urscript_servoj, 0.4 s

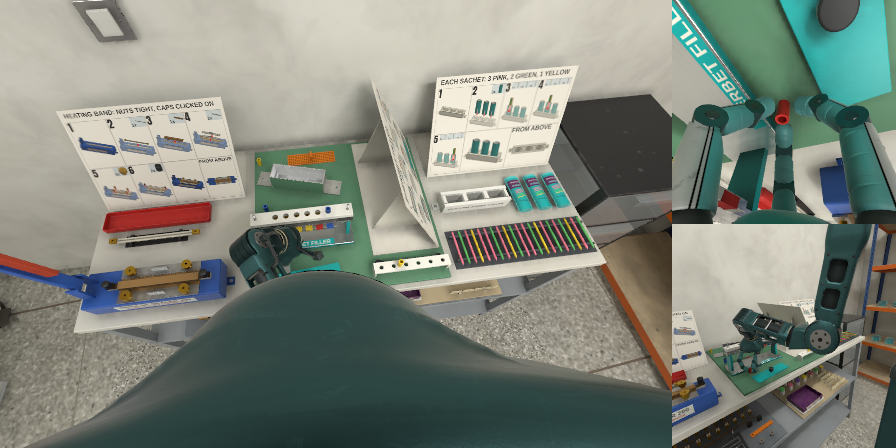R joints -26 1 102 -38 -87 -100, 424 95 36, 12 9 -99, -59 81 0, 22, tips 0 -19 152, 16 10 153, -17 10 152. Torso joints 747. Base. Head -7 62. Camera 94 -8 823, 47 -6 -88, -12 -99 0
servoj([-0.4468, 0.0156, 1.7756, -0.6589, -1.5114, -1.7507])
rq_move(218)
set_thumb([0.000, -0.019, 0.152])
set_index([0.016, 0.010, 0.153])
set_middle([-0.017, 0.010, 0.152])
set_torso([0.747])
set_base([0.000, 0.000, 0.0000])
set_head([-0.1214, 1.0818])

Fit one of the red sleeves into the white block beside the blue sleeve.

servoj([-0.4469, 0.0151, 1.7685, -0.6592, -1.5053, -1.7461])
rq_move(236)
set_thumb([0.000, -0.013, 0.152])
set_index([0.011, 0.006, 0.152])
set_middle([-0.012, 0.007, 0.152])
